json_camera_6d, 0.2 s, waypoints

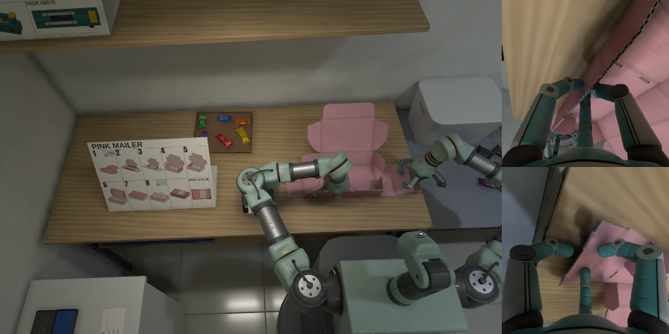R 613 49 1305, -23 49 84, -97 -11 -21, 40, tips 0 -28 132, 24 14 133, -25 14 133. L 325 97 1257, 21 44 87, -85 -35 38, 0, tips 0 5 144, 8 -5 144, -5 -3 145. Base. Camera 1192, -4 -50 -86
{"right": {"position": [0.613, 0.049, 1.305], "rotation": [0.013, 0.863, -0.505, -0.973, -0.106, -0.206], "gripper": 0.040, "thumb": [0.000, -0.028, 0.132], "index": [0.024, 0.014, 0.133], "middle": [-0.025, 0.014, 0.133]}, "left": {"position": [0.325, 0.097, 1.257], "rotation": [-0.477, 0.826, -0.301, -0.854, -0.354, 0.382], "gripper": 0.000, "thumb": [0.000, 0.005, 0.144], "index": [0.008, -0.005, 0.144], "middle": [-0.005, -0.003, 0.145]}, "base": [0.000, 0.000, 0.000]}

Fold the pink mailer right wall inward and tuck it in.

{"right": {"position": [0.590, 0.049, 1.304], "rotation": [0.013, 0.866, -0.500, -0.965, -0.121, -0.235], "gripper": 0.041, "thumb": [0.000, -0.028, 0.132], "index": [0.025, 0.015, 0.133], "middle": [-0.025, 0.015, 0.132]}, "left": {"position": [0.327, 0.105, 1.269], "rotation": [-0.476, 0.823, -0.310, -0.855, -0.351, 0.381], "gripper": 0.036, "thumb": [0.000, -0.020, 0.125], "index": [-0.025, 0.014, 0.114], "middle": [0.027, 0.015, 0.113]}, "base": [0.000, 0.000, 0.000]}
